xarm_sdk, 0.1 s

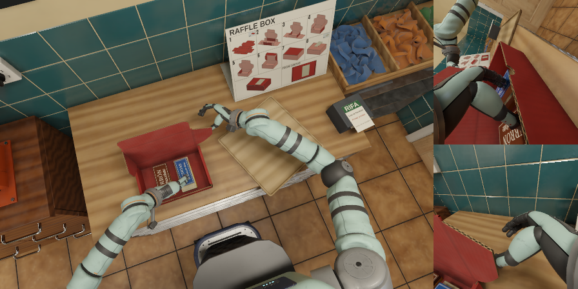R 595 -49 153, 1 77 -64, 100 -1 0, 50, tips 13 8 105, 18 71 105, 4 70 105. L 439 120 48, 36 -12 -93, -13 98 -17, 81, tips 11 7 104, 17 -87 104, 4 -85 105. Base. Camera 251 31 1010, 28 -10 -95, -33 -94 1
right.set_servo_cartesian([595.3, -49.1, 152.8, 179.6, -50.3, 89.9])
right.set_gripper_position(523)
right.move_thumb(13.1, 7.9, 104.7)
right.move_index(17.8, 70.7, 105.5)
right.move_middle(3.6, 69.6, 105.4)
left.set_servo_cartesian([439.4, 120.5, 48.5, -169.4, 19.8, -168.8])
left.set_gripper_position(850)
left.move_thumb(10.8, 7.3, 104.0)
left.move_index(16.7, -87.1, 104.4)
left.move_middle(3.7, -85.1, 105.2)
base.move(0.0, 0.0, 0.0)

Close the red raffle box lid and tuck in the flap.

right.set_servo_cartesian([576.3, -48.5, 152.8, 180.3, -52.4, 89.8])
right.set_gripper_position(487)
right.move_thumb(13.0, 11.9, 104.7)
right.move_index(17.8, 67.6, 105.5)
right.move_middle(3.6, 67.6, 105.4)
left.set_servo_cartesian([439.4, 121.4, 42.6, -169.4, 19.5, -168.9])
left.set_gripper_position(825)
left.move_thumb(15.3, 6.3, 105.0)
left.move_index(19.4, -83.4, 105.4)
left.move_middle(3.8, -85.3, 105.2)
base.move(-0.1, 0.0, 0.0)
